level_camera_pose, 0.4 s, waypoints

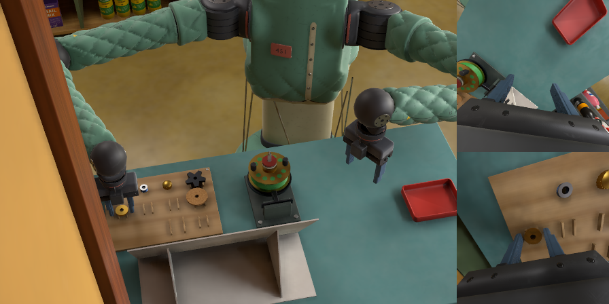R -341 1489 1114, 0 100 0, 99 0 17, 43. L 281 1311 1088, 0 100 0, 68 0 -73, 75. Camera 1514, -3 75 66, 100 4 0
R415872528500600500599500517043 L570828522500600500568500427075

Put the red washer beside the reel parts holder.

R417857529500600500599500516043
